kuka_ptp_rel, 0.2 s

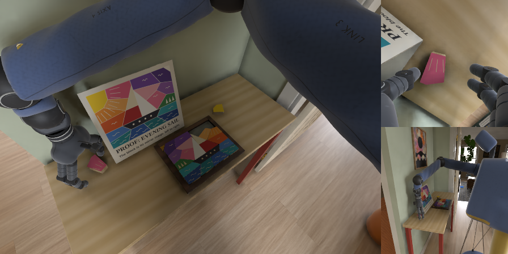R joints 102 -10 -109 94 -70 12 46, 586 296 39, -2 -3 -100, -85 53 0, 89, tips 0 -56 176, 15 55 178, -15 55 178. Torso joints 679. Base. Camera 249 84 629, 57 -21 -80, -26 -96 7

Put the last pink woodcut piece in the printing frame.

PTP_REL {A1 -0.50, A2 -0.06, A3 -0.40, A4 -0.22, A5 0.24, A6 -0.43, A7 -0.18}
GRIP(89.2)
